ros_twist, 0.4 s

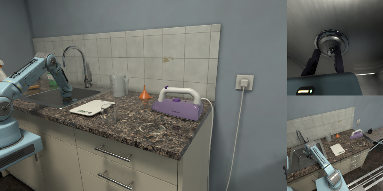R 602 245 763, 0 0 -100, -100 0 0, 40. Base. Camera -237 -978 1272, 82 50 -28, 51 -86 -3

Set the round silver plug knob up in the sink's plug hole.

twist: {linear: {x: -0.005, y: 0.001, z: 0.009}, angular: {x: 0.00, y: 0.00, z: 0.00}}
gripper: {position: 0.040}
cmd_vel: {linear: {x: 0.000, y: 0.000}, angular: {z: 0.000}}
